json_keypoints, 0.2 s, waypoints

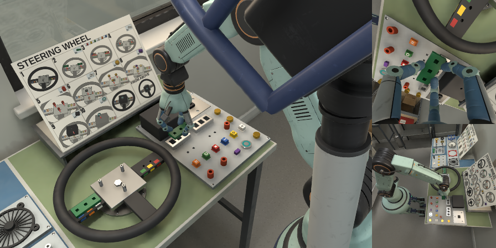R 463 -41 109, -1 0 -100, 100 -9 -1, 36, tips 0 -30 147, 20 13 145, -20 13 145. Base. Camera -85 494 823, 51 -53 -68, -75 -66 -5
{"arm": {"points": [464.0, -40.4, 229.2, 435.3, -38.5, 109.4, 490.8, -43.3, 109.0], "thumb": [0.0, -29.6, 146.8], "index": [20.4, 12.9, 145.0], "middle": [-20.3, 12.7, 145.3]}, "base": [0.0, 0.0, 0.000]}

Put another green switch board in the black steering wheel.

{"arm": {"points": [480.0, 40.5, 230.2, 460.3, 42.0, 110.1, 500.2, 38.6, 110.2], "thumb": [0.0, -21.7, 144.0], "index": [22.0, 7.7, 144.4], "middle": [-21.0, 7.2, 144.3]}, "base": [0.0, 0.3, 0.000]}
